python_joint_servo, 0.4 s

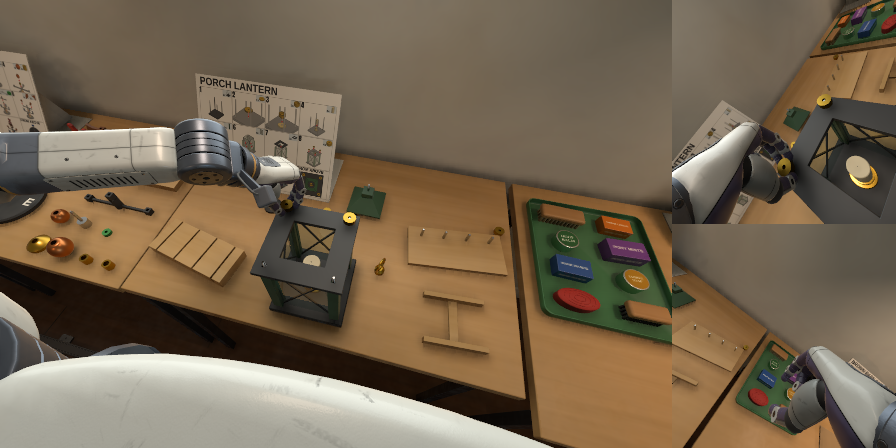R joints 86 101 -77 131 76 -65 35, 416 -407 1106, 0 0 -100, 100 -2 0, 22, tips 15 21 124, 15 73 125, 6 43 74, -10 40 66, -21 40 59. L joints 80 69 -94 129 55 -53 42, 460 204 984, -1 1 -100, -87 49 1, 17, tips 17 -31 124, 24 -62 125, 6 -64 124, -10 -40 62, -21 -39 56. Torso joints 754. Base. Head 14 55. Camera 120 17 1454, 56 14 -82, 24 -97 0
right.servo_j([1.503, 1.758, -1.340, 2.278, 1.333, -1.139, 0.609])
right.gripper.move(0.022)
right.move_thumb(0.015, 0.021, 0.124)
right.move_index(0.015, 0.073, 0.125)
right.move_middle(0.006, 0.043, 0.074)
right.move_ring(-0.010, 0.040, 0.066)
right.move_little(-0.021, 0.040, 0.059)
left.servo_j([1.397, 1.202, -1.642, 2.259, 0.959, -0.919, 0.731])
left.gripper.move(0.017)
left.move_thumb(0.017, -0.031, 0.124)
left.move_index(0.024, -0.062, 0.125)
left.move_middle(0.006, -0.064, 0.124)
left.move_ring(-0.010, -0.040, 0.062)
left.move_little(-0.021, -0.039, 0.056)
torso.move(0.754)
base.move(0.000, 0.000, 0.000)
head.move(0.240, 0.961)

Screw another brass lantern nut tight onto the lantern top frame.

right.servo_j([1.504, 1.755, -1.339, 2.277, 1.332, -1.141, 0.610])
right.move_middle(0.006, 0.044, 0.074)
right.move_ring(-0.010, 0.040, 0.065)
right.move_little(-0.021, 0.040, 0.060)
left.servo_j([1.435, 1.190, -1.648, 2.044, 1.663, -0.803, -0.383])
left.gripper.move(0.002)
left.move_thumb(0.016, -0.041, 0.121)
left.move_index(0.022, -0.055, 0.123)
left.move_middle(0.006, -0.059, 0.123)
left.move_ring(-0.010, -0.040, 0.059)
left.move_little(-0.021, -0.040, 0.053)
